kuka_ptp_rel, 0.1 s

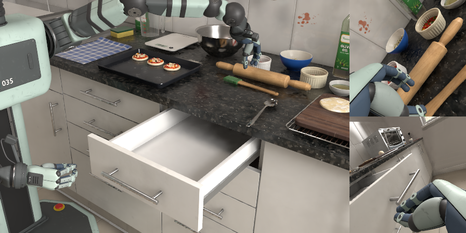R joints 80 56 41 126 -41 11 -43, 401 -48 787, 0 97 -25, 100 0 0, 0, tips 13 31 105, 17 41 105, 4 44 106, -10 44 102. L joints 120 11 -52 52 -16 -51 68, 571 575 941, 0 -1 -100, -10 -100 1, 34, tips 13 -16 104, 20 -63 105, 5 -63 105, -9 -34 56. Torso joints 600. Camera 1155 -564 1391, -55 70 -46, 78 62 0

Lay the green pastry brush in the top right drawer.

R: PTP_REL {A1 -0.97, A2 -0.38, A3 0.06, A4 -0.47, A5 -1.07, A6 -0.56, A7 -0.37}
R: SET_thumb({thumb_x 0.0, thumb_y 1.8, thumb_z 0.1})
L: PTP_REL {A1 -0.26, A2 0.07, A3 0.12, A4 -0.05, A5 0.11, A6 0.18, A7 0.05}
